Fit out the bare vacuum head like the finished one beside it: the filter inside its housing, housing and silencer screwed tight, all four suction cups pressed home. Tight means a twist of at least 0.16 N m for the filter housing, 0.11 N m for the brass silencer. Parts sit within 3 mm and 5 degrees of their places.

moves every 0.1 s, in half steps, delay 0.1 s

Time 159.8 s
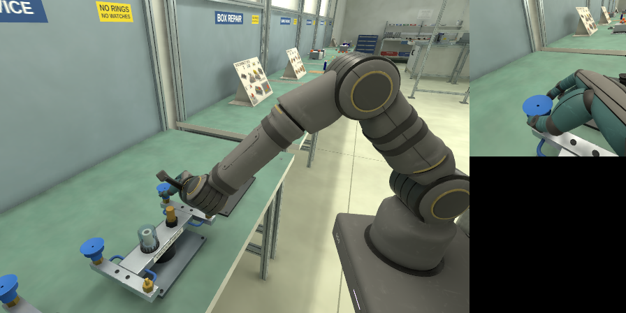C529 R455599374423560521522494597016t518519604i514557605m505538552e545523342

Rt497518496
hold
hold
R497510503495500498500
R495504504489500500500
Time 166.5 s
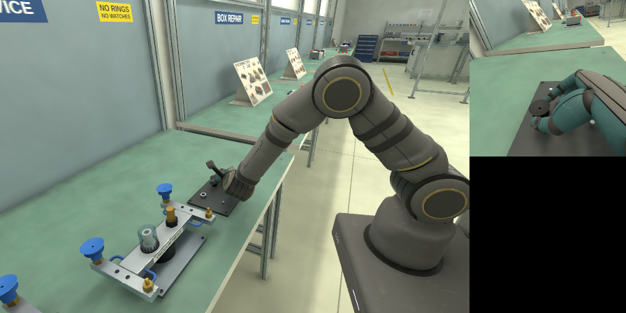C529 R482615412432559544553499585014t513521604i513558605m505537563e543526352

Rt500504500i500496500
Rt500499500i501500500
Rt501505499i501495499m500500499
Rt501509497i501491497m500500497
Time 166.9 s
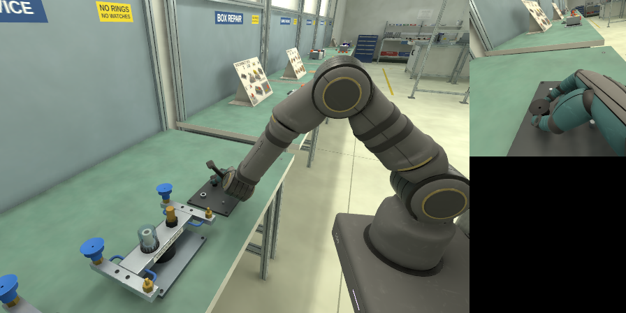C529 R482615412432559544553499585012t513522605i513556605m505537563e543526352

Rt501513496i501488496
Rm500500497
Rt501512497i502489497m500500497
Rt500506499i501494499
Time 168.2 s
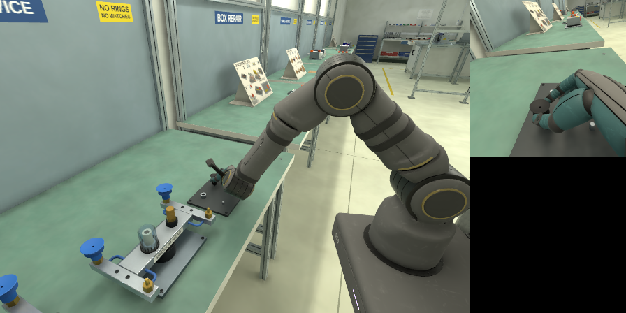C529 R482612412432559543553499585008t513526604i513554605m506538553e545525352

R469422448500486500500
R457418427500480500500
R451420408500476500500
R448426396500474500500
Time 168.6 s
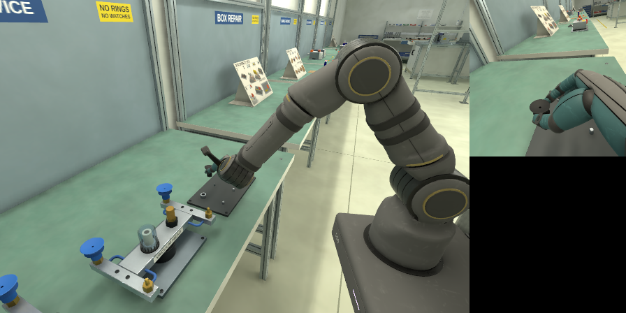C529 R478600405429559539548500588007t512526604i513554605m506538553e552518349

R449438387500472500500
R451448382498472501500
R455458376498470501500
R460466373498470501500
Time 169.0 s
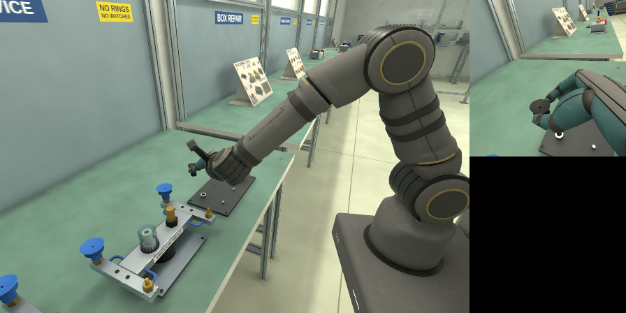C529 R469589387424559528534500594007t512526604i513553605m506538553e557514345

R465474369500468500500
R471480369500468500500
R477484366500468500500
R480488365500468500500
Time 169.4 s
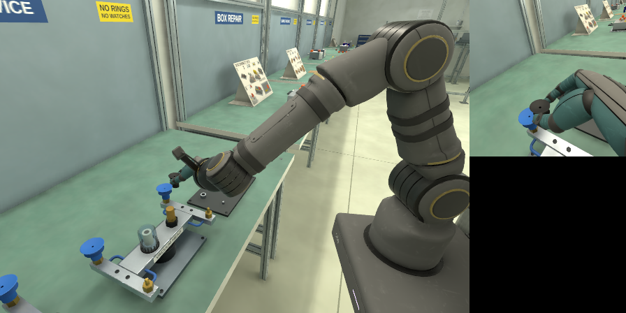C529 R463584366420559514517500599007t512526604i513553605m506538553e560513341

R489494363500468500500
R493502363500468500500
R500512365498470501500
R505522367498470501500
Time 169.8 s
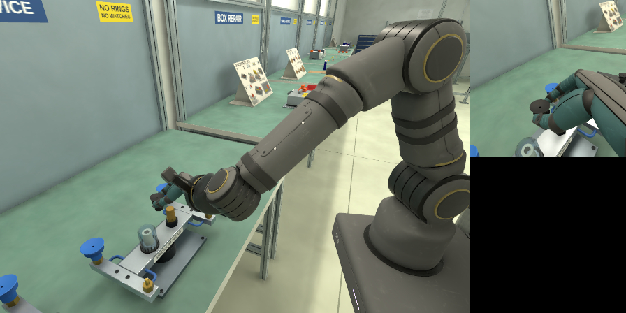C529 R460583343419559500499500600007t512526604i513553605m506538553e560513337

R510532373498472501500
R512540388500474500500
R512546416500480500500
R508546448500486500500
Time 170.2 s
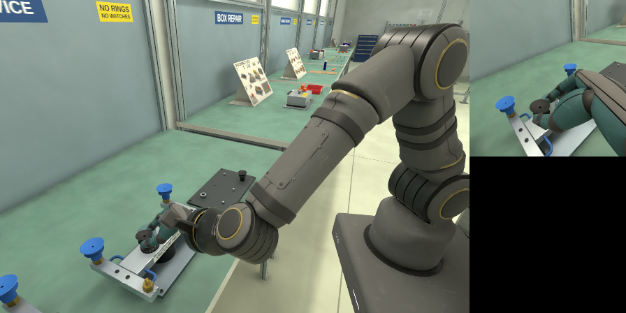C529 R461588321420558486483500599007t512526604i513553605m506538553e558515333

R505532476
R502518490
hold
hold
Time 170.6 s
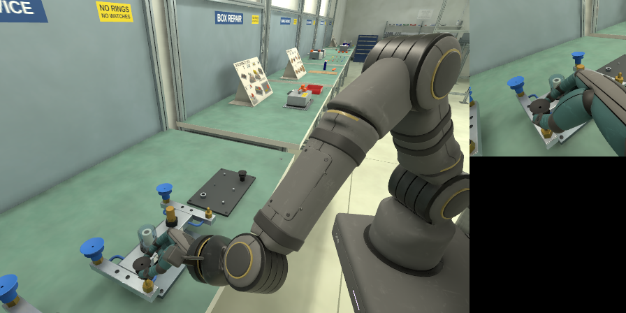C529 R463594314421558482477500597008t512525604i513554605m506538553e556517330

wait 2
R501500502
R503504501501500502500
R503506501
R500510500
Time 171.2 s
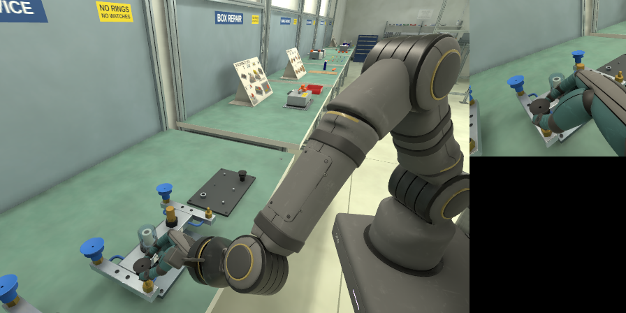C529 R463594314421558482477500597009t512525604i513555605m506538553e556517330

R498510501
R499510503
hold
R501504502
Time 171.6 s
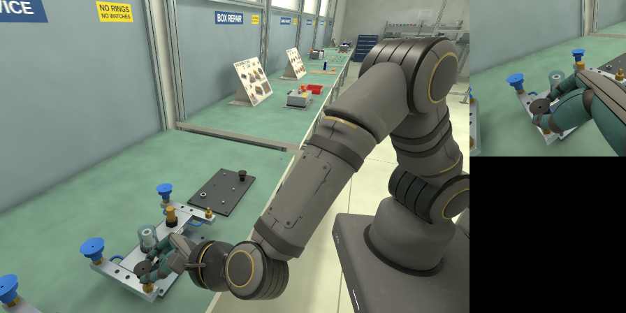C529 R463596313420558482477499597009t512525604i513555605m506538553e555518330

hold
hold
Rt502510497i502489497
Rt502512497i502488497
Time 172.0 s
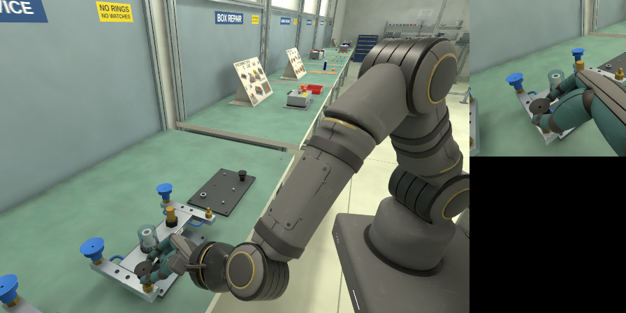C529 R463596313420558482477499597009t513525605i513555605m506538553e554518330

R499502503502500499500t502514496i503485496
R499506503503500501500t501512496i502487496
R498510501504500500500t500510497i501489497
R498512501t500512496i501487496
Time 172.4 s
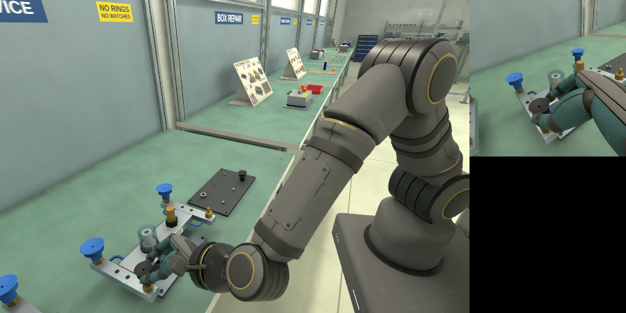C529 R463596314420558482477499597009t514525604i514554605m506538553e554518329

R500514500504500500500t500514496i502486496
R500514500505500502500t500516495i503484495
R500518500t500518494i503482494
R498520501504500500500t499517494
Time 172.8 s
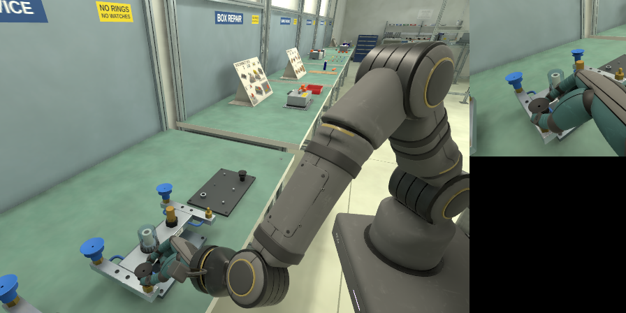C529 R463598314420558484477496597008t515525604i514554605m506538553e553519329

R498520501504500500500
R498522501506500499500t497517494
R498522501
hold
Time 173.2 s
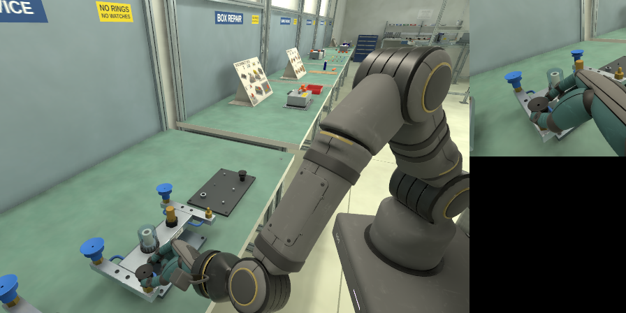C529 R463599314419557485478493597008t517526604i515554606m506538553e552520327

R496516502
hold
hold
R496508502496500495500
R496504502491500495500
